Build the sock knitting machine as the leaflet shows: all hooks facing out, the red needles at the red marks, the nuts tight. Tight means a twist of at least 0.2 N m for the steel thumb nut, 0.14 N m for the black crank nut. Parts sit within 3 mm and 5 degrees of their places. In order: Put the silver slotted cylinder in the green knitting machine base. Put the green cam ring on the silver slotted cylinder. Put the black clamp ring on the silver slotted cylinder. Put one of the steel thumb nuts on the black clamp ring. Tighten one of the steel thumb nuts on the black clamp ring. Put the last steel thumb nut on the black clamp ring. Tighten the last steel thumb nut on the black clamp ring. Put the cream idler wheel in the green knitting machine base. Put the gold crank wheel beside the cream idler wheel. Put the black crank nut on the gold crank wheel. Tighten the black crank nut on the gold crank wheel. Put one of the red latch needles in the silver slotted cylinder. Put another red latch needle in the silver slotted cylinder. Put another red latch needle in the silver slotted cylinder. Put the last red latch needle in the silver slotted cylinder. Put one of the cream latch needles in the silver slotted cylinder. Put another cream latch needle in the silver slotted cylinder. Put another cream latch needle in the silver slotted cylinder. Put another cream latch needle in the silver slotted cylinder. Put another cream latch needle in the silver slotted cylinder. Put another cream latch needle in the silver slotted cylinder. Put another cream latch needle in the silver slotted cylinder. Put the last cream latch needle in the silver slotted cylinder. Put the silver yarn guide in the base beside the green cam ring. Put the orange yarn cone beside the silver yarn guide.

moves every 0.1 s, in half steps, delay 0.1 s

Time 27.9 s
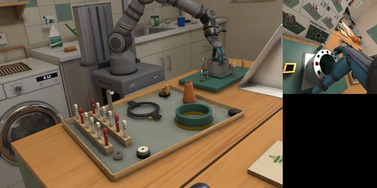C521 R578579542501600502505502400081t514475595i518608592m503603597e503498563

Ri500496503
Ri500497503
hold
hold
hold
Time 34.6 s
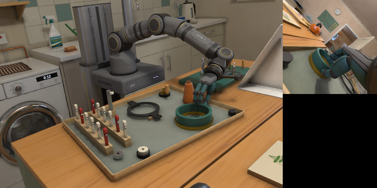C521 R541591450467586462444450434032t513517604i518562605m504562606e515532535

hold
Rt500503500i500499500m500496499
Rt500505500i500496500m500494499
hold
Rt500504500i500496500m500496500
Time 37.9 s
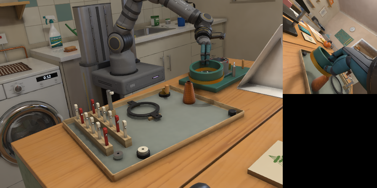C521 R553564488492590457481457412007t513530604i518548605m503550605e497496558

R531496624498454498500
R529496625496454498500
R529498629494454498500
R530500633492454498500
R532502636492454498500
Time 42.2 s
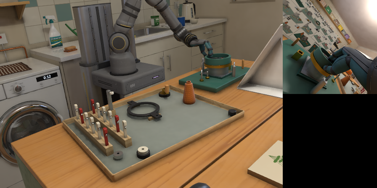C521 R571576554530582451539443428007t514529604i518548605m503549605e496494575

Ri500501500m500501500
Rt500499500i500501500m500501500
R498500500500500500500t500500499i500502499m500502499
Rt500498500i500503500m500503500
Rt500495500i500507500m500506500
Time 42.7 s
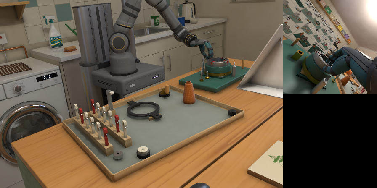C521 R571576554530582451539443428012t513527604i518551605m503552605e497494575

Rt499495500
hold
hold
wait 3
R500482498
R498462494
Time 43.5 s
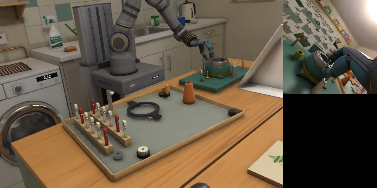C521 R571576554530582451539443428023t513522604i518557605m503557605e497494575

R493458478504500504500
R488466457510498507500t500499500i500501500m500501500
R480478427519496515500
R472482401529494520500t500497501i500503500m500503500
R466488386536494526500
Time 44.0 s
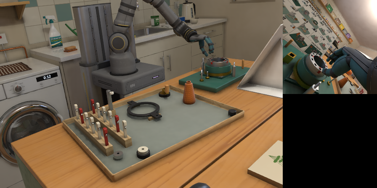C521 R569570549527585455542447426024t513521604i518558605m503558605e488490573

R459492380542494528500t500497500i500503500m500503500
R453494378544492530500t500497500i500503500m500503500
R449494375544490528500i500502500
R443492369542490526500t500496500i500503500m501503500
R434492365537490522500t500498500
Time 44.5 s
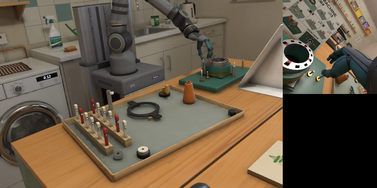C521 R560569527511597480552478418032t512517604i518562605m503562605e475487571

R424492366t500495500i500504500m500504500
R413496373514494507500t500498500i500502500m500502500
R399500381t500495500i500505500m500505500
R388504392t500498500i500502500m500502500
R374504405500500500500t501494500i500506500m500506500
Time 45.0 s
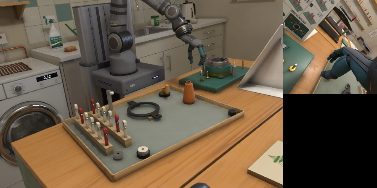C521 R545568503502600498557497418041t512512605i518566605m504566605e473487568

R367506415t501498500i500502500m500502500
R358510430t500496500i500504500m500504500
R355518442t500497500
R353524452
R354532460
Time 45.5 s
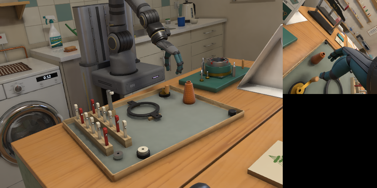C521 R519569487502600498557497418052t513507605i518572605m504572605e467486568

R356542466
R362554472
R375568479
R391578482
R421578488
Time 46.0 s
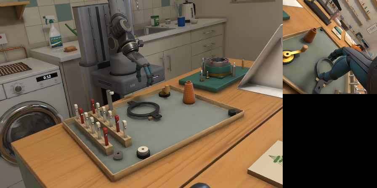C521 R491577481502600499557498418054t513506605i518572605m504572605e466487565

R450572493
R476550495
hold
hold
hold
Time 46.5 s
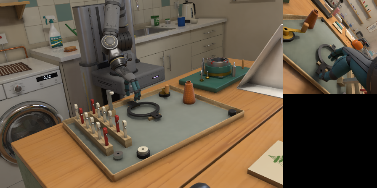C521 R481589480502600498557497418054t513506605i518572605m504572605e471489556

hold
hold
hold
hold
R502504500
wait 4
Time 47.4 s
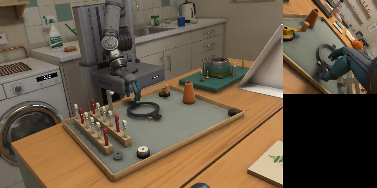C521 R481590480502600498557497418054t513506605i518572605m504572605e471489555

R500514500
R500526498500500498500
R500536498
R500536498
R500528500
hold
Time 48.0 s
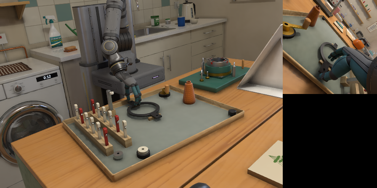C521 R481594480503600498557497418054t513506605i518572605m504572605e473490552

hold
Rt500503500i500497500m500497500
Rt500505500i500494500m500495500
Rm500495500
Rt500505500i500495500m500495500
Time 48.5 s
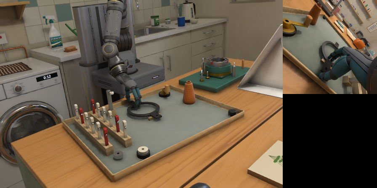C521 R481596480503600498557497418049t513508605i518570605m504570605e474491550

Rt500504500i500495500m500495500
Rt500499500i499500500m500499500
Rt500507499i499497499m500498499
Rt501514498i500493499m500497499
Rt501519497i500489499m500495499
Ri500489499m500494499
Rt501518497i500487498m500492498
hold
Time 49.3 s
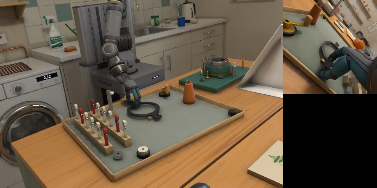C521 R481596480503600498557497418042t513512604i518566605m504566605e474491550

hold
R502492500t501519497m500493499
R502480500
R500472500
R498472500
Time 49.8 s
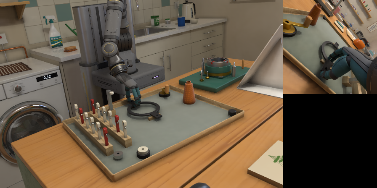C521 R481595480503600498557497418041t513511604i518565605m504566605e473490551

R498482500
R500490500
hold
hold
hold
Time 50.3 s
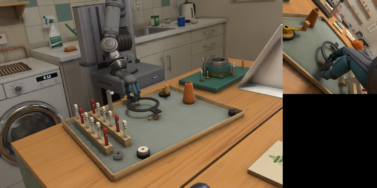C521 R481591480502600498557497418041t513511604i518565605m504566605e472489555

R508472504
R521442509500498500500
R547416519502498500500
R574408528502496502500
R598414537
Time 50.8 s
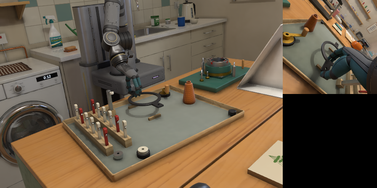C521 R483584481503600498558497418041t513511604i518565605m504566605e468487561

R615424546500496502500
R625440555500496502500
R630454565502496502500
R632466573502496502500
R633474577502496502500
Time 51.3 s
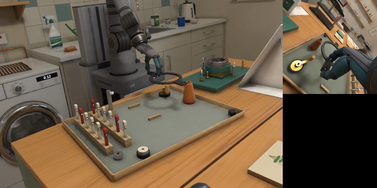C521 R505570490501600499560499420041t513511604i518565605m504566605e462486573

R631480585502496502500
R629486591502496500500
R622494599502494500500
R614498606504494500500
R607500614
